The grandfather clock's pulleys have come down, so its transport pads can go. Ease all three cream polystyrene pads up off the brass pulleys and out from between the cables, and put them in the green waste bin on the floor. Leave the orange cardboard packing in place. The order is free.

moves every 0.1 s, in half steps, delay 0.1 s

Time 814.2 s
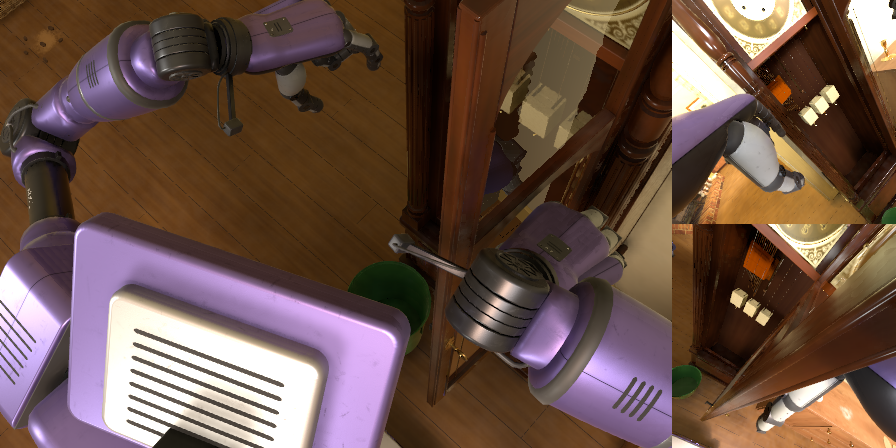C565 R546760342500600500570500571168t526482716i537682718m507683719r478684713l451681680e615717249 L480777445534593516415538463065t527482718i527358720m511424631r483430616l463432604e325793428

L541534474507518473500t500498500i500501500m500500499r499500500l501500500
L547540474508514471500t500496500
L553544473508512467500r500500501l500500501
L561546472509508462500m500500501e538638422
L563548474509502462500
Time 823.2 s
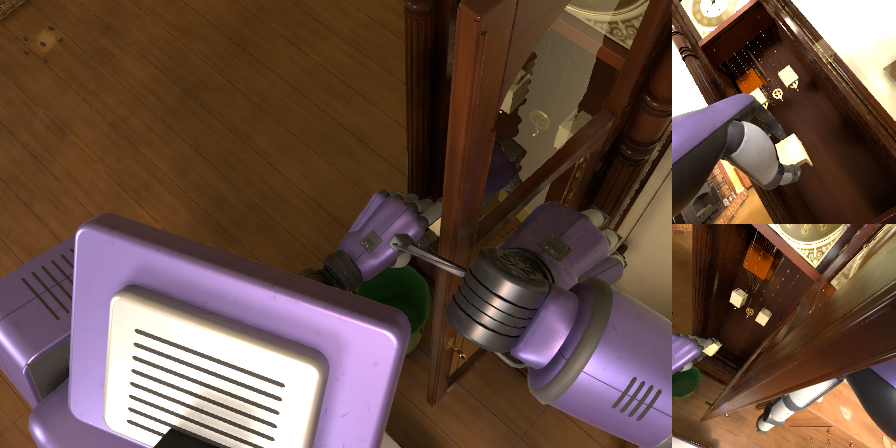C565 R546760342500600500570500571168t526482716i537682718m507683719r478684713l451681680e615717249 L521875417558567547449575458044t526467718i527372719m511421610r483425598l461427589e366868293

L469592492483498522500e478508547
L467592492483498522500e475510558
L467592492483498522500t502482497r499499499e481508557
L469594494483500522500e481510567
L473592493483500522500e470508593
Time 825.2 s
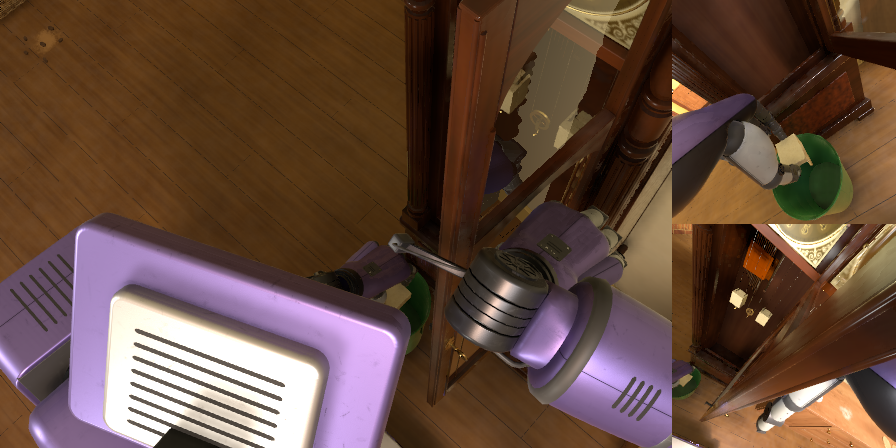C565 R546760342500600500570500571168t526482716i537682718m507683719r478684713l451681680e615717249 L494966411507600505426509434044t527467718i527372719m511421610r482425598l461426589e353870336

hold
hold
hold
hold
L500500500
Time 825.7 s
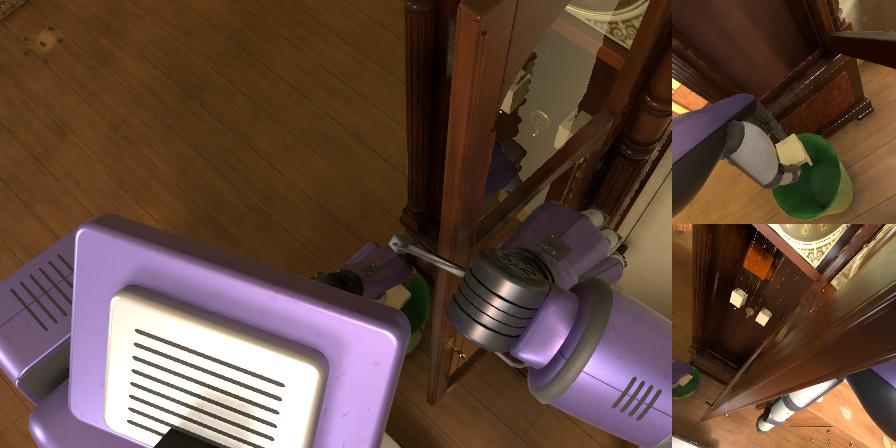C565 R546760342500600500570500571168t526482716i537682718m507683719r478684713l451681680e615717249 L494966410507600506426509434044t527467718i527372719m511421610r482425598l461426589e353870335

hold
hold
hold
L505514507
L510536513
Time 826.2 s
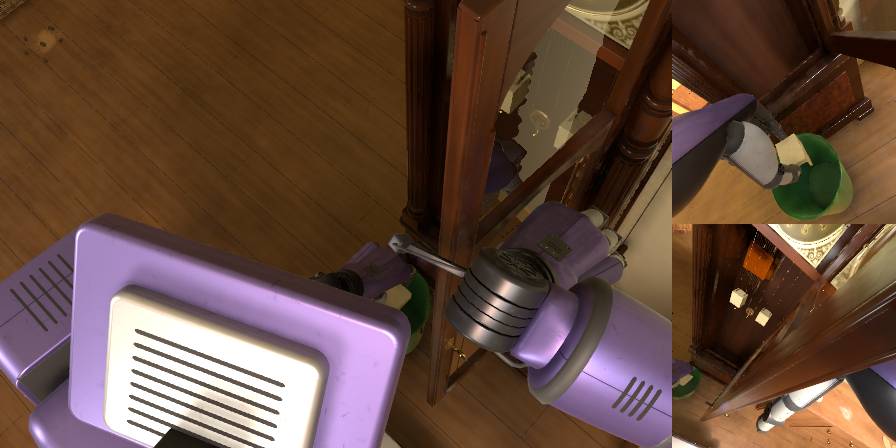C565 R546760342500600500570500571168t526482716i537682718m507683719r478684713l451681680e615717249 L494967411507600506426509434044t527467718i527372719m511421610r482425598l461426589e354870336

L509562511
L505580505e542502529
L502594502e541502535
L498600502e551504521
L497604496e563506506
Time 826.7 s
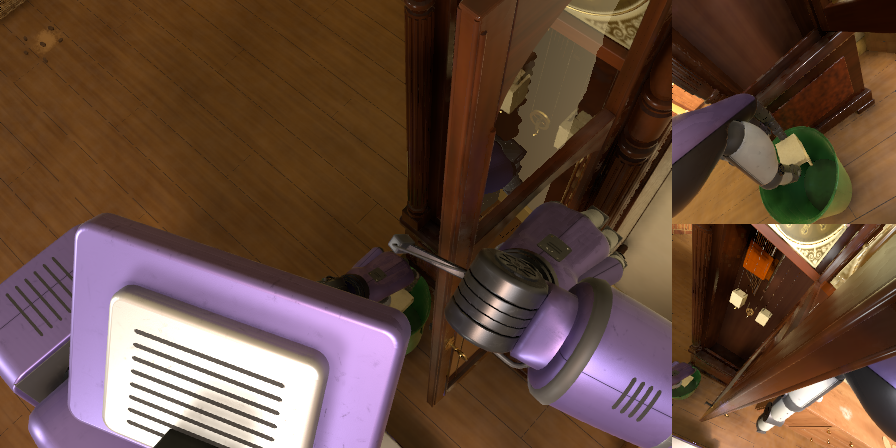C565 R546760342500600500570500571168t526482716i537682718m507683719r478684713l451681680e615717249 L496987413505600505425507434044t527467718i527372719m511421610r482425598l461426589e363871342

L498598498
L498588498
L498572498t501487498i501513498
L498550498t500496500i500504500
L498530498t500501500i500499500l500500501
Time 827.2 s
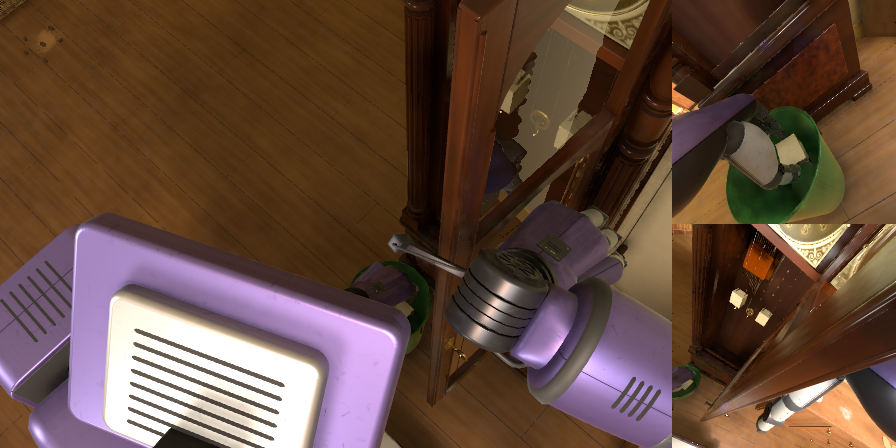C565 R546760342500600500570500571168t526482716i537682718m507683719r478684713l451681680e615717249 L496999413506600505425508434045t527468718i526372720m511421610r482425598l461426589e377871341

L500514498t500502500i500498500l500500501
Lt500503500i500497500l501500500
Lt500504500i500496500l501500500
Lt500510500i500489500m500502509r500503507l501503506
Lt500508500i500491500m500501510r500502506l501502506
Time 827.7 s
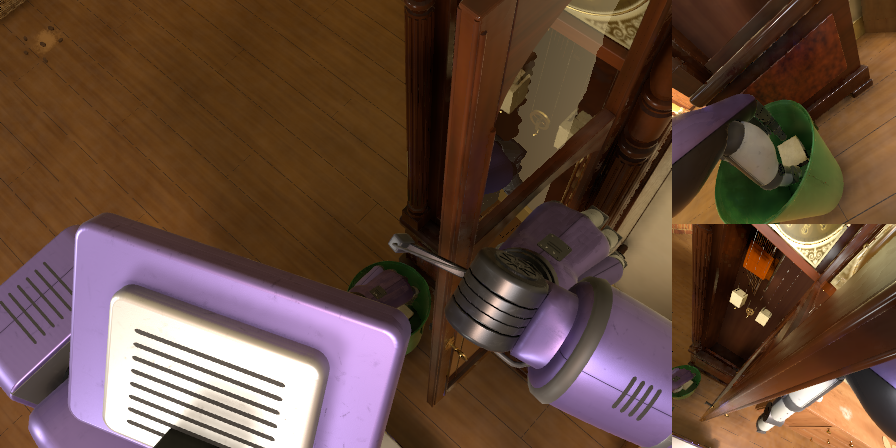C565 R546760342500600500570500571168t526482716i537682718m507683719r478684713l451681680e615717249 L496999413507600506426509434052t527473718i526367720m511421610r482425598l461427589e379872339

L500498498t500504500m500500510r500503511l501502505
Lm500500510r500501507l502504506
L500496498t500499500m500501509r500499506l502503506
L500484500m500501506r500500504l502502505
L500470500r500500504l501500503
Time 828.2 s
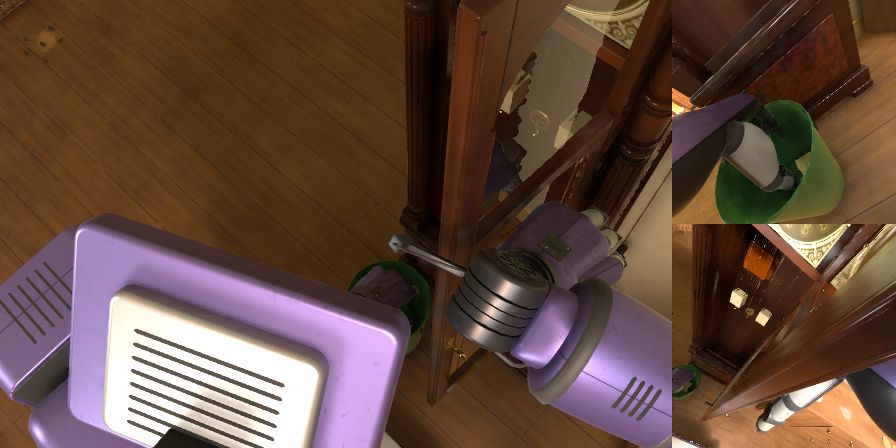C565 R546760342500600500570500571168t526482716i537682718m507683719r478684713l451681680e615717249 L496999413507600506426509433061t527478718i526359720m511424628r482428611l463432600e379872339

L500452500m500500501r500501503l500500503
L498438498m500500501r500501502l500499502
L500418500
L502406498r500501501e453494528
L502396498e454492532
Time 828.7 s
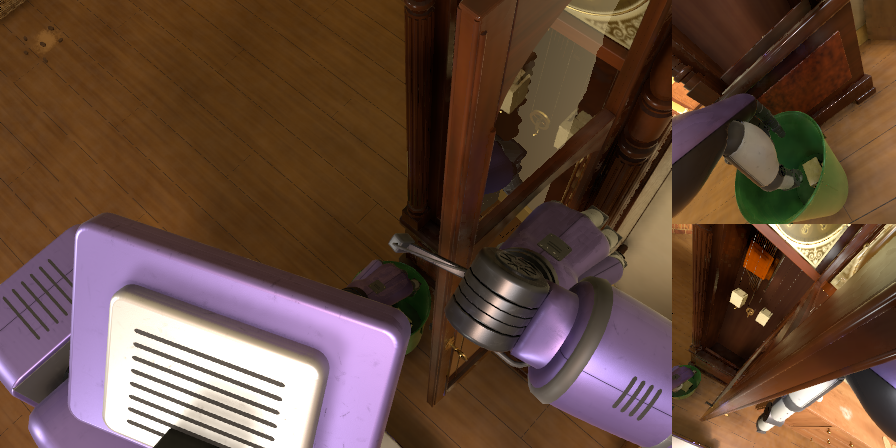C565 R546760342500600500570500571168t526482716i537682718m507683719r478684713l451681680e615717249 L496998413507600507426510433060t527478718i526359720m511424630r483429615l463432604e365871338

L499392496e458492532
L503388496501500496500e464492517
L503390494505500491500
L505390491511498489500
L505392493514498486500
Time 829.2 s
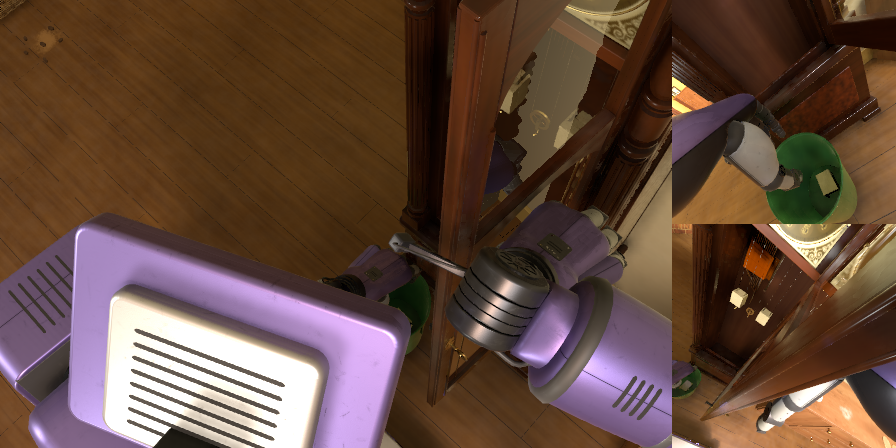C565 R546760342500600500570500571168t526482716i537682718m507683719r478684713l451681680e615717249 L496968413512599511428516433060t527478718i526359720m511424630r483430616l463432604e352869334

L508392497516496484500e483500462
L508392501518496482500e480496483
L510392503520496481500e485496482
L515394504520496481500e492498487
L519396506520496481500e499500494
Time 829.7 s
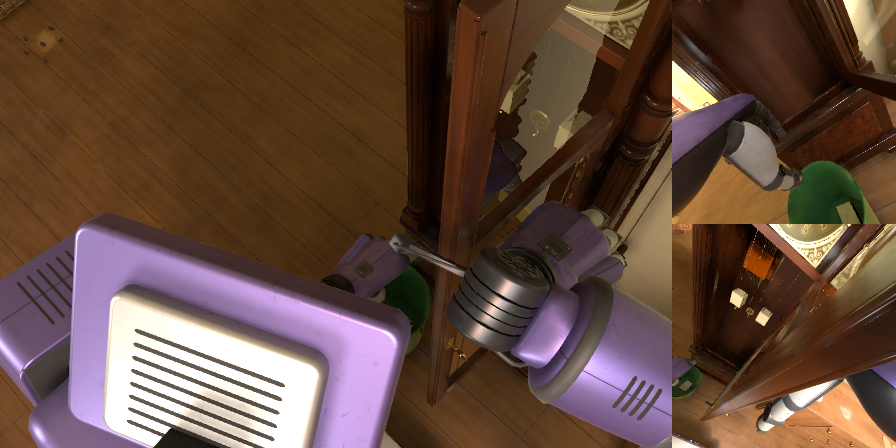C565 R546760342500600500570500571168t526482716i537682718m507683719r478684713l451681680e615717249 L499939414527592527435538434060t527478718i526359720m511424630r483430616l463432604e343868324

L519396510520496481500e501500506
L522394511520496481500e506502511
L524396511520494483500e512504513
L525398509522494483500e516506518
L528398510522494481500e519506524
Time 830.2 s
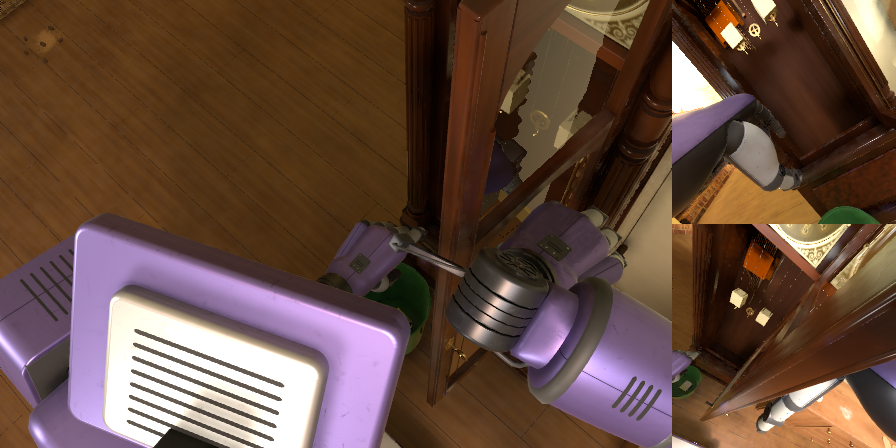C565 R546760342500600500570500571168t526482716i537682718m507683719r478684713l451681680e615717249 L505910418540581544446559440060t527478718i526359720m511424630r483430616l463432604e342867322

L528398512522496481500e527508521
L532396514524496481500e532508528
L532398514524494481500e535510538
L532400516524494481500e544510527
L533402518522496483500e542510543
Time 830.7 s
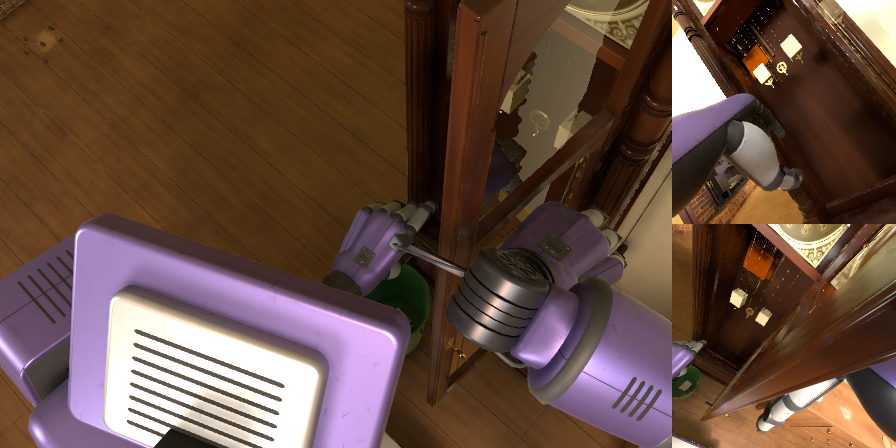C565 R546760342500600500570500571168t526482716i537682718m507683719r478684713l451681680e615717249 L514879424549560563463580453060t527478718i526359720m511424630r483430616l463432604e346869325

L533400520522496483500e539506567
L531400522524496483500e545506565
L533400524524498483500e553508553
L535402524524498483500e559508551
L535402524522496483500e564504554
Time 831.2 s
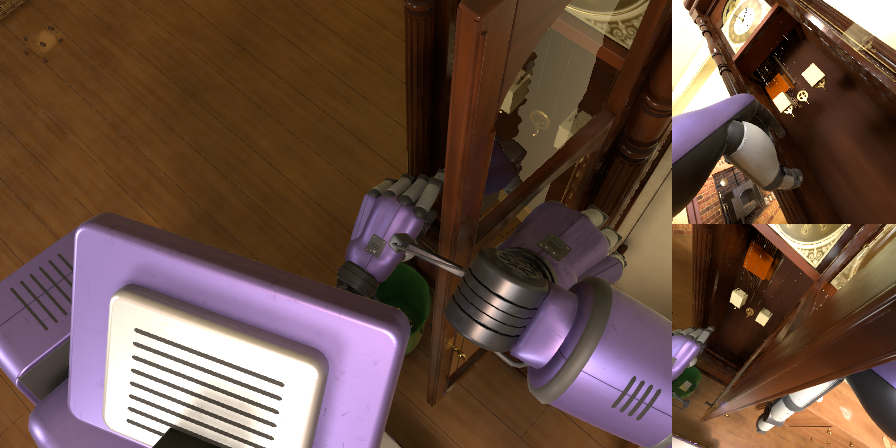C565 R546760342500600500570500571168t526482716i537682718m507683719r478684713l451681680e615717249 L523852430554538575477592469060t527478718i526359720m511424630r483430616l463432604e356870337

L535402524522496483500e568500558
L537402523522496485500
L542404525522496485500
L544406525522494485500
L545416522521494487500e580484586
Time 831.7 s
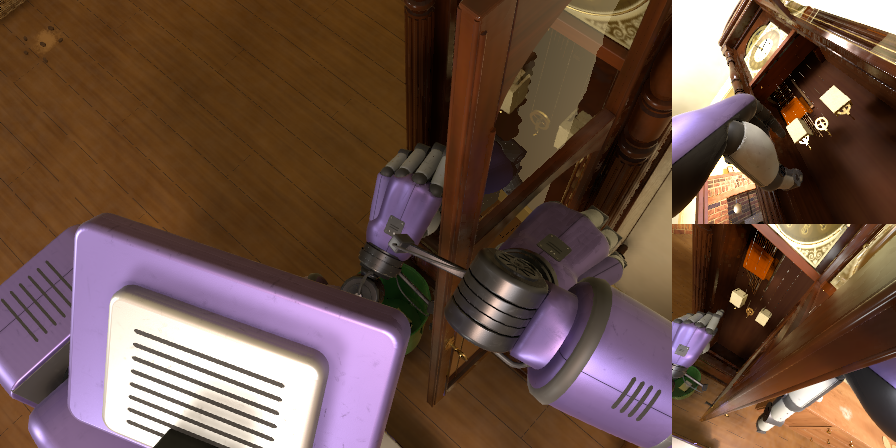C565 R546760342500600500570500571168t526482716i537682718m507683719r478684713l451681680e615717249 L533827437554516583491599486060t527478718i526359720m511424630r483430616l463432604e372870350

L545428522517494490500e576480585
L540446525511494494500e571482561
L537462521508498497500e562484540
L526478517e543486537
L516490512502502500500e527486537
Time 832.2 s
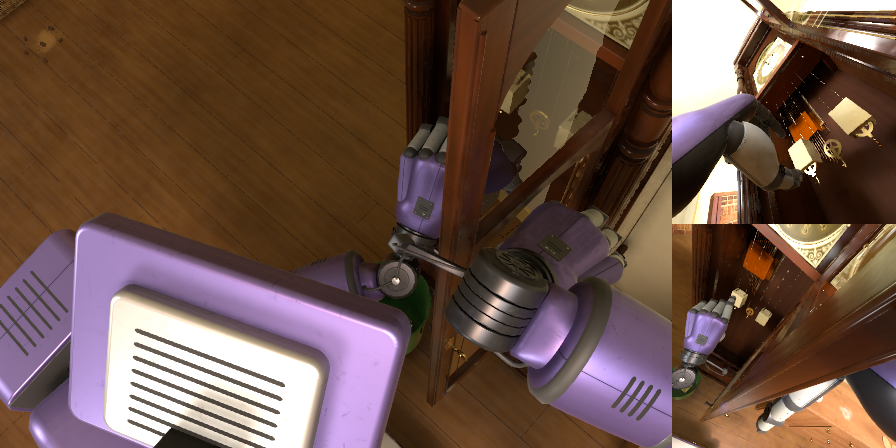C565 R546760342500600500570500571168t526482716i537682718m507683719r478684713l451681680e615717249 L544811444549502587499600499060t527478718i526359720m511424630r483430616l463432604e387866363

L505498507e516490526
Le512492515
hold
hold
hold
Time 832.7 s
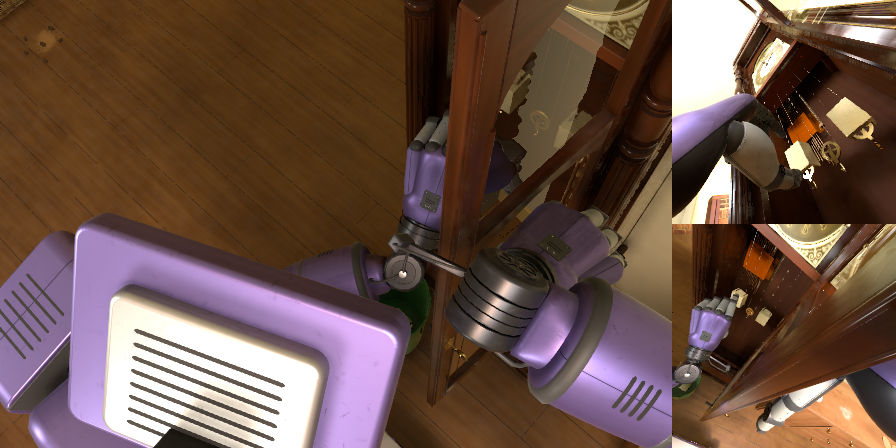C565 R546760342500600500570500571168t526482716i537682718m507683719r478684713l451681680e615717249 L545811445550502587499600499060t527478718i526359720m511424630r483430616l463432604e387865366

hold
hold
L497498496
hold
hold
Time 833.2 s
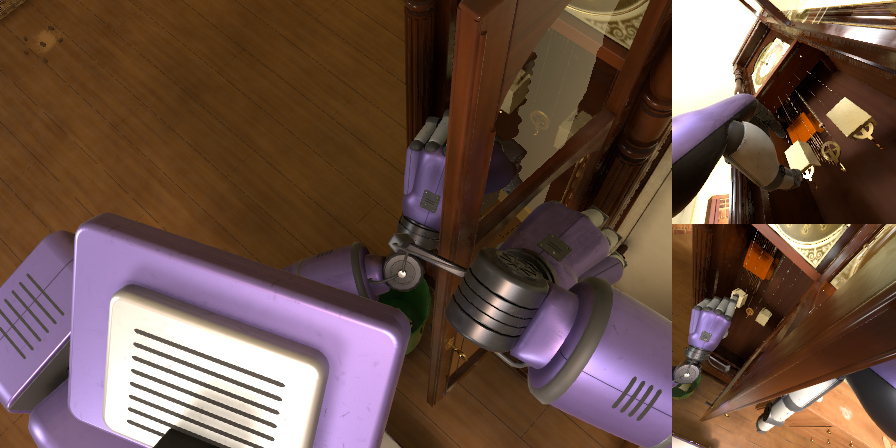C565 R546760342500600500570500571168t526482716i537682718m507683719r478684713l451681680e615717249 L545811445550502587499600499060t527478718i526359720m511424630r483430616l463432604e387865366

hold
L509498509
L519496522
L526496529
L528498529
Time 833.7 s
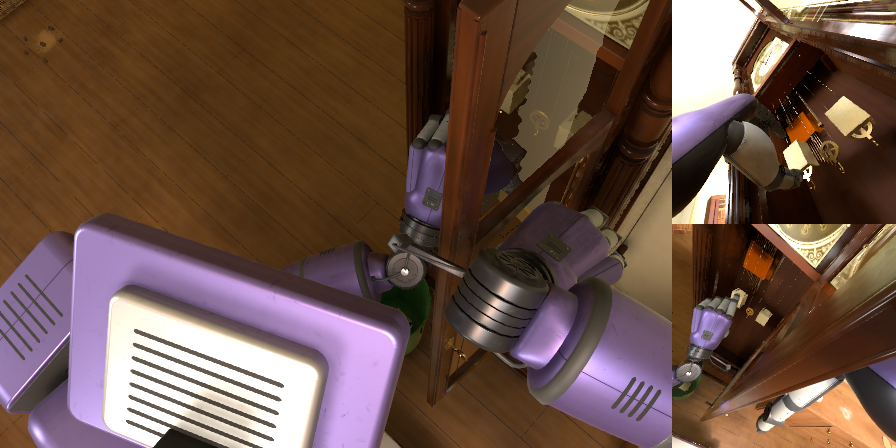C565 R546760342500600500570500571168t526482716i537682718m507683719r478684713l451681680e615717249 L548811448550501587499600499060t527478718i526359720m511424630r483430616l463432604e390864368

L523498523e538484529
L518496518t500496500i500504500e531484534
L512498513t500495500i500505500e523486525
L507496505i500505500e520490514
L502498500t499496500i500506500
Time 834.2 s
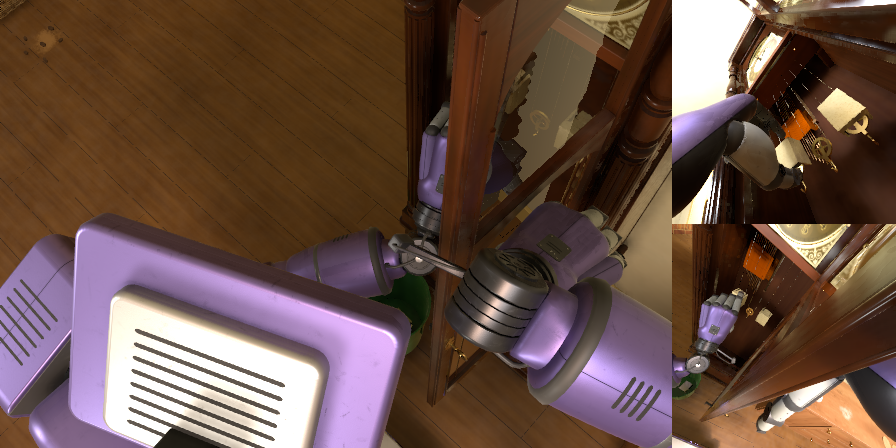C565 R546760342500600500570500571168t526482716i537682718m507683719r478684713l451681680e615717249 L553811453550501587500600499054t527474718i526363720m511424630r483430616l463432604e395861374

Lt499496500i500506500
Lt500496500i500506500
Lt500496500i500506500
Lt500496500i500506500
Lt500498499i500504499
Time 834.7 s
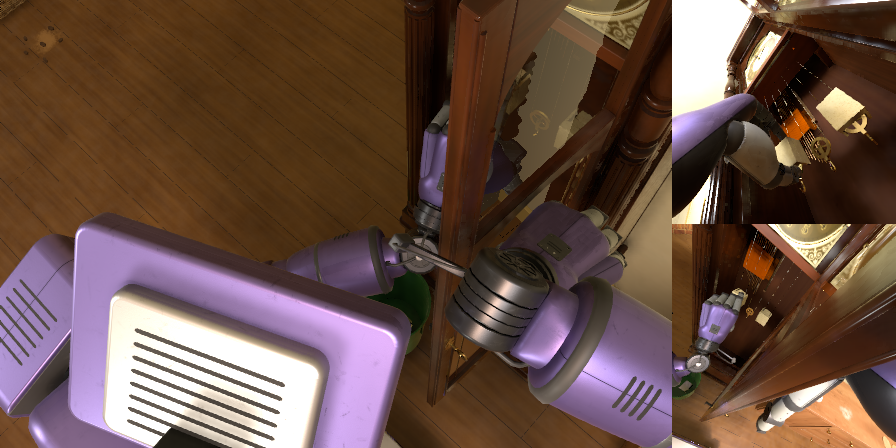C565 R546760342500600500570500571168t526482716i537682718m507683719r478684713l451681680e615717249 L554811453550502587499600499046t526469718i526371720m511424630r483430616l463432604e395861373

Lt501492499i501509498m500500496r500499496l501499497
L500496498t501486498i501514497m500501494r500500495l501499495
L498488498t501484498i501516498m500501494r500500495
L498478498t501482498i502516498m500500494r500500495l501499496
L498468498m500500494r500499495l501499496
